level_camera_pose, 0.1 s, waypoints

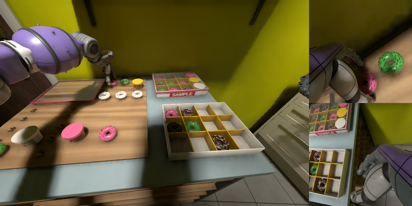R 420 141 219, -65 61 -46, -2 59 81, 39, tips 15 20 124, 21 74 125, 4 74 125, -12 75 122. L -245 279 532, 0 100 0, 7 0 -100, 69, tips 14 -5 125, 24 -89 125, 6 -88 125, -10 -40 66. Base. Camera 322, 0 65 76, 100 0 0
R605535305435561454498559581039t500500500i500500500m500500500r500500500 L439570383500600500507500400069t500500500i500500500m500500500r500500500 B500500500

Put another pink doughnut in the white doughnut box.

R605535305436562455498558581039r500501500 L439572383500600500508500400069i500501500
